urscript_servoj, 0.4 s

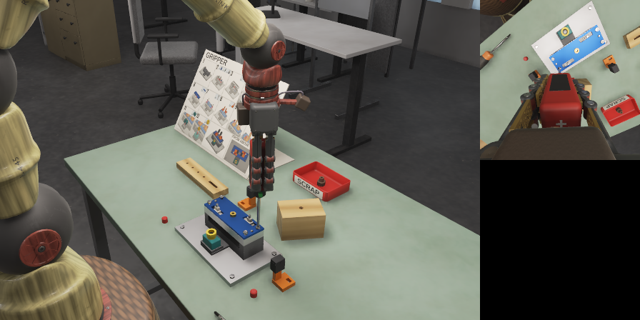R joints 2 -4 32 104 0 48 -144, 496 -15 219, 1 0 -100, 62 79 1, 41. Torso joints 256. Camera -100 -562 735, 60 61 -51, 71 -70 0
servoj([0.0366, -0.0726, 0.5527, 1.8118, 0.0045, 0.8395, -2.5142])
rq_move(175)
set_torso([0.256])

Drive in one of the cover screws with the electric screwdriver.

servoj([0.0341, -0.0699, 0.5606, 1.8168, -0.0003, 0.8234, -2.5081])
rq_move(195)
